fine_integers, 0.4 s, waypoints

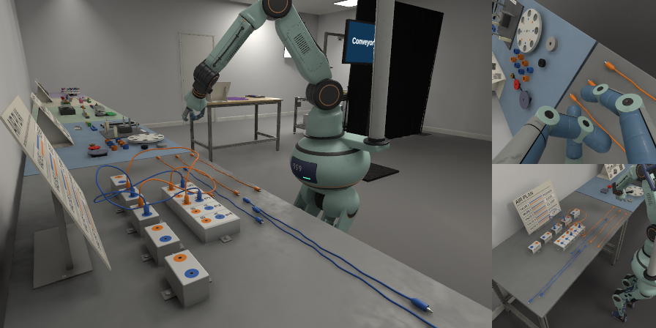R 393 -384 202, 0 -71 -70, -1 70 -71, 26, tips 0 28 103, 15 9 146, -15 9 147. Base. Camera 903 837 390, -53 -80 -30, -83 55 1
39297,-38380,20248,-131,28957,-12153,2587,0,2847,10277,1483,871,14641,-1481,862,14687,0,0,0

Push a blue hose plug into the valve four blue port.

40786,-25327,20733,4361,28278,-8557,2552,0,2837,10233,1459,811,14639,-1529,791,14684,-32,-44,0
